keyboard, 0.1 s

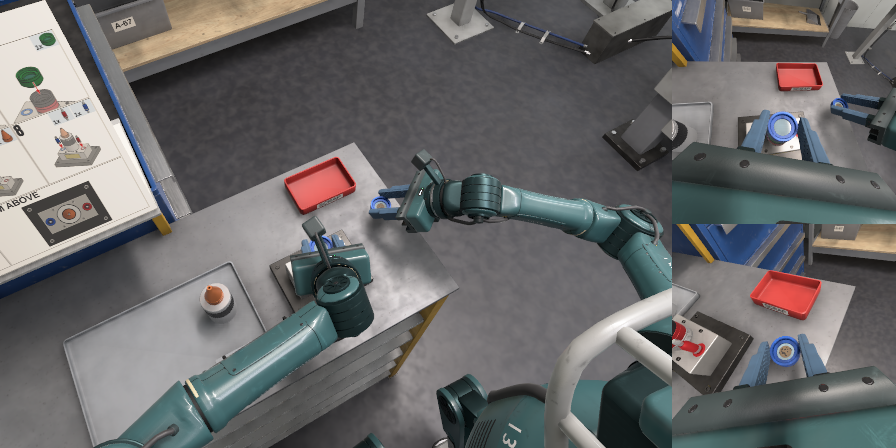R 103 785 471, -70 64 31, 42 1 91, 39. L -11 706 342, -16 66 73, 98 1 20, 39. Base. Camera 845, 2 88 48, 100 -2 0

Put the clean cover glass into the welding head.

R> x3 L> a1 f4 w1 x5
